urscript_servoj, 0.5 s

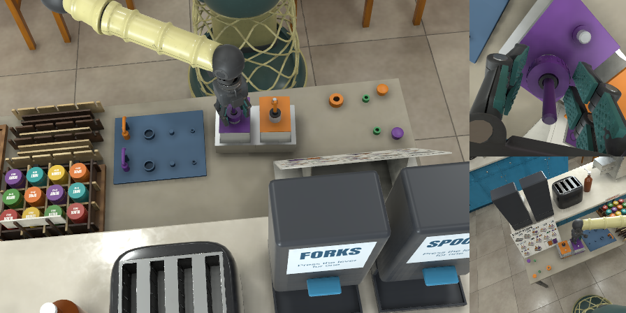R joints 118 33 71 104 -68 -82 -137, 708 -52 952, 1 1 -100, -38 93 0, 52. Torso joints 481. Camera 1534 -13 2289, -46 -3 -89, 5 100 -5
servoj([2.0630, 0.5732, 1.2446, 1.8113, -1.1880, -1.4249, -2.3855])
rq_move(138)
set_torso([0.481])

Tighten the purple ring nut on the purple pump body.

servoj([2.0631, 0.5733, 1.2442, 1.8112, -1.1877, -1.4249, -2.3917])
rq_move(181)
